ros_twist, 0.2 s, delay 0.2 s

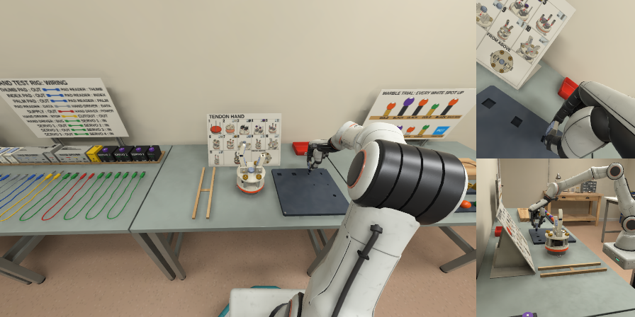R 677 -216 62, 0 0 -100, 100 4 0, 3, tips 22 48 176, 23 82 178, 9 62 91, -14 59 81, -31 59 73. Base. Camera 27 157 620, 78 1 -62, 1 -100 0

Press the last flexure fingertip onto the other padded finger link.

twist: {linear: {x: -0.012, y: 0.040, z: 0.032}, angular: {x: 0.00, y: 0.00, z: 0.00}}
gripper: {position: 0.001}
thumb: {thumb_x: 0.000, thumb_y: 0.000, thumb_z: 0.000}
index: {index_x: 0.000, index_y: 0.000, index_z: 0.000}
middle: {middle_x: 0.000, middle_y: 0.000, middle_z: 0.000}
ring: {ring_x: 0.000, ring_y: 0.000, ring_z: 0.000}
little: {little_x: 0.000, little_y: 0.000, little_z: 0.000}
cmd_vel: {linear: {x: 0.000, y: 0.000}, angular: {z: 0.00}}
